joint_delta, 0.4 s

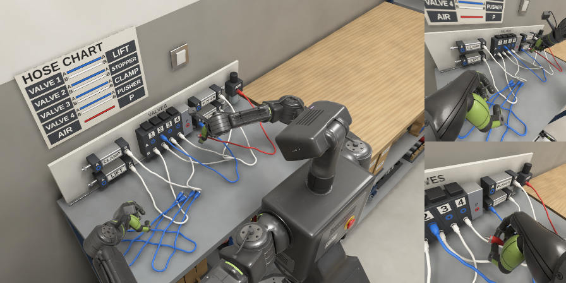R joints 83 17 -77 98 43 -108 136, 557 -37 128, 35 30 -89, 53 -85 -7, 2, tips 17 34 106, 19 57 108, 6 45 63, -10 43 56, -22 41 51. L joints 75 101 -69 110 137 -60 0, 361 345 184, -17 -65 -74, -97 25 0, 14, tips 17 -26 106, 17 -67 107, 6 -44 75, -10 -40 66, -21 -39 59. Torso joints 380. Base. Camera -284 616 1147, 55 -46 -70, -67 -74 -4

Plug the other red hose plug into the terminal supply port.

R481459566275544535621498t503517491i503483489m500500500r500500500l500500500 L502500504500499496505501t500500499i499500500m500500500r500500500l500500500 T496 B500500500
